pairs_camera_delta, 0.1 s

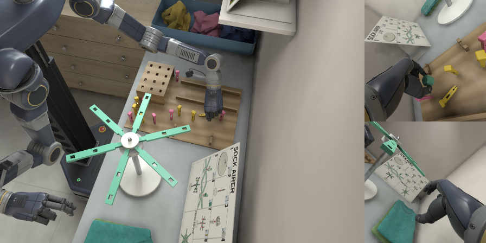R -357 266 813, 54 57 62, 84 -28 -46, 70, tips 15 4 125, 24 89 126, 6 89 125, -10 40 66, -21 39 60. L 123 -28 1214, 13 53 84, 14 -84 52, 15, tips 15 -25 124, 15 -67 125, 6 -44 64, -10 -41 58, -21 -41 52. Base. Camera 1893, 3 -51 -86

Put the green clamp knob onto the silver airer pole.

R: position x=+0 y=+0 z=+0 grip=+1 thumb thumb_x=+0 thumb_y=+0 thumb_z=+0 index index_x=+0 index_y=+0 index_z=+0 middle middle_x=+0 middle_y=+0 middle_z=+0 ring ring_x=+0 ring_y=+0 ring_z=+0 little little_x=+0 little_y=+0 little_z=+0 | L: position x=-4 y=-13 z=-21 rotation rx=+0.0 ry=-0.1 rz=+0.1 grip=-15 thumb thumb_x=+0 thumb_y=-8 thumb_z=-1 index index_x=+0 index_y=+7 index_z=-1 middle middle_x=+0 middle_y=+0 middle_z=+0 ring ring_x=-1 ring_y=-1 ring_z=-1 little little_x=+0 little_y=-1 little_z=-1 | base forward=+0 left=+0 turn_left=+0.0
